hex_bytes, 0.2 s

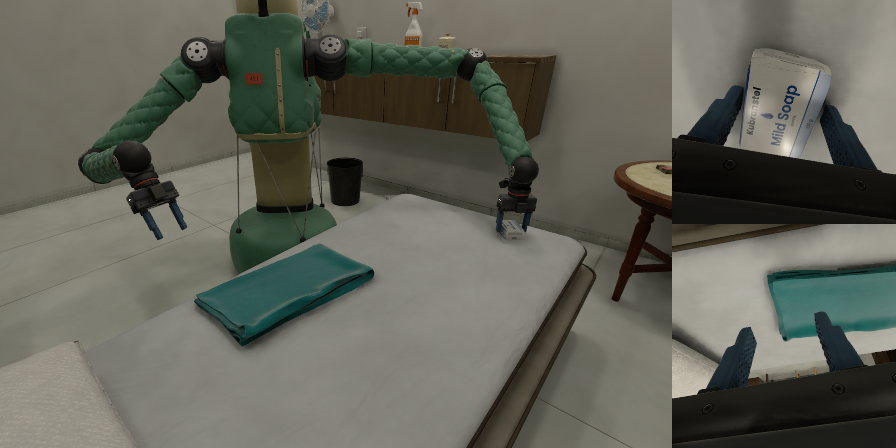R -441 433 867, 43 84 -33, 61 0 79, 58. L 596 592 1151, 0 100 0, 100 0 -4, 76. Camera 614, -1 44 90, 100 2 0

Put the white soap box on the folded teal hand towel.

80080080080080080078C7FF7F27F5800800800587
